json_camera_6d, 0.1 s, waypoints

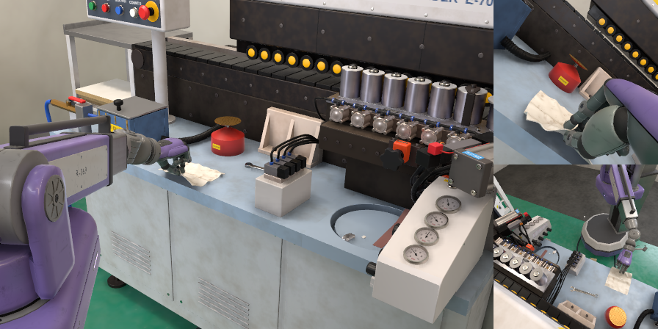R -180 12 1412, 26 67 70, 54 -70 47, 0, tips 15 41 123, 23 51 120, 6 50 124, -8 29 71, -17 30 62. Camera 669, 2 -91 -41
{"arm": {"position": [-0.180, 0.012, 1.412], "rotation": [-0.799, -0.258, 0.543, 0.542, -0.698, 0.467], "gripper": 0.000, "thumb": [0.015, 0.041, 0.123], "index": [0.023, 0.051, 0.120], "middle": [0.006, 0.050, 0.124], "ring": [-0.008, 0.029, 0.071], "little": [-0.017, 0.030, 0.062]}}

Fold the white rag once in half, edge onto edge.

{"arm": {"position": [-0.174, 0.005, 1.417], "rotation": [-0.799, -0.261, 0.541, 0.567, -0.628, 0.533], "gripper": 0.000, "thumb": [0.017, 0.063, 0.113], "index": [0.022, 0.044, 0.117], "middle": [0.005, 0.038, 0.118], "ring": [-0.008, 0.028, 0.066], "little": [-0.016, 0.030, 0.059]}}
